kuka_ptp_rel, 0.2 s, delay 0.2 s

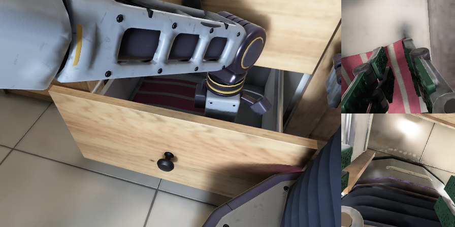R joints 27 16 -73 97 30 -90 72, 347 53 346, 0 0 -100, 0 -100 0, 112. L joints -1 34 -39 84 29 -64 -52, 362 272 169, -1 0 -100, -99 -11 1, 24. Torso joints 35. Camera 26 261 616, 62 21 -75, 29 -96 -2

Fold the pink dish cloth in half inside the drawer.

L: PTP_REL {A1 0.02, A2 -0.15, A3 -0.08, A4 -0.24, A5 -0.09, A6 0.15, A7 0.01}
